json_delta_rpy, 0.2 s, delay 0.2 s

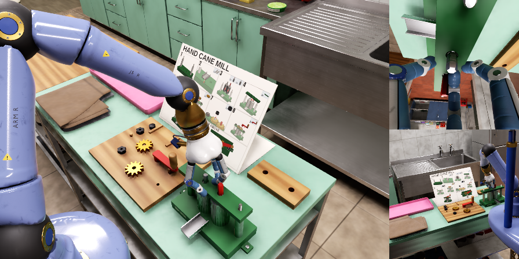R 464 -66 128, 6 -36 -93, 94 -29 17, 27, tips 0 -39 146, 18 11 146, 5 -2 133. Base. Camera 116 -414 720, 49 59 -64, 74 -67 -5

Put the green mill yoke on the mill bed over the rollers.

{"arm": {"grip": 0.20, "thumb": {"thumb_x": 0.0, "thumb_y": -5.7, "thumb_z": 1.1}, "index": {"index_x": 3.9, "index_y": 4.3, "index_z": 2.1}, "middle": {"middle_x": -1.8, "middle_y": 1.1, "middle_z": 0.7}}}
